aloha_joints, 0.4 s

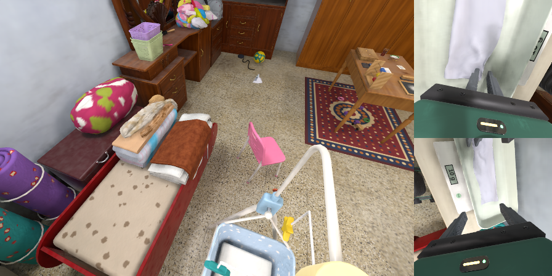R joints -31 30 -37 103 -144 -35 57, 589 -164 1089, 37 5 -93, 92 13 37, 90. L joints 5 73 40 54 -43 65 -52, 633 75 926, 0 0 -100, -99 -13 0, 22. Torso joints 730. Base. Camera -408 -902 1579, 30 -58 -76, -89 -46 1
[0.084, 1.270, 0.696, 0.945, -0.742, 1.137, -0.911, 0.20, -0.550, 0.518, -0.645, 1.794, -2.521, -0.613, 1.001, 0.82, 0.730, 0.000, 0.000, 0.000]

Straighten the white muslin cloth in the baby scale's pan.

[0.125, 1.158, 0.745, 1.082, -0.766, 1.134, -0.839, 0.45, -0.548, 0.517, -0.644, 1.797, -2.520, -0.611, 0.999, 0.82, 0.731, 0.000, 0.000, 0.000]
